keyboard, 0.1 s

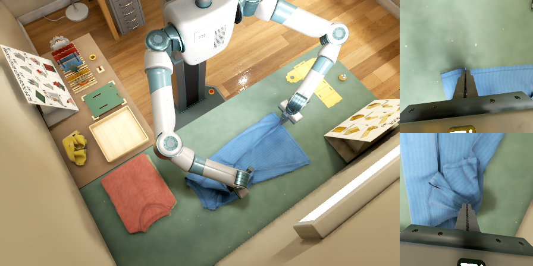R 177 1390 219, 0 100 0, 59 0 -81, 2. L 484 1418 605, 0 100 0, 58 0 -81, 3. Base. Camera 1452, 1 94 35, 100 -1 0

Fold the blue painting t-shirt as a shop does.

R> a1 r3 w3 x2 L> x1
